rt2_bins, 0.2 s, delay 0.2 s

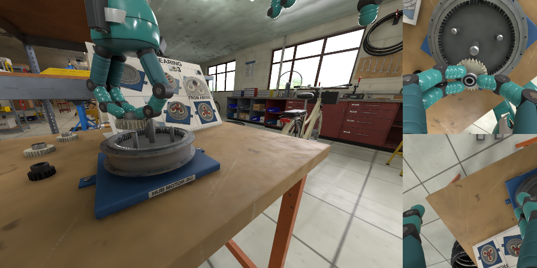R 370 -237 245, 0 0 -100, 0 100 0, 126, tips 0 -75 146, 12 74 147, -12 74 147. L 413 38 96, 5 7 -100, -54 -84 -9, 13, tips 0 17 129, 12 -13 131, -12 -14 131. Base. Camera 190 -20 130, 94 -21 -28, -22 -98 0

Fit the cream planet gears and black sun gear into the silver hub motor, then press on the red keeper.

0 128 128 128 128 128 128 0 128 128 128 128 128 128 128 128 128 128 128 124 128 128 128 255 128 128 128 128 128 128 128 128 128 128 128 128
